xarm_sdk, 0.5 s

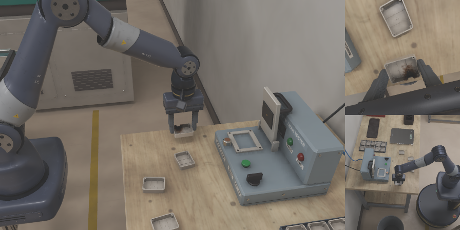R 543 78 59, 1 0 -100, -100 -3 -1, 59. Camera 377 -709 694, 13 80 -59, 99 -17 0
arm.set_servo_cartesian([542.8, 77.9, 59.1, -179.7, -0.2, -88.1])
arm.set_gripper_position(457)

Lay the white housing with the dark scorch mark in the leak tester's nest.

arm.set_servo_cartesian([557.9, 69.5, 108.9, -179.7, -0.3, -67.1])
arm.set_gripper_position(402)
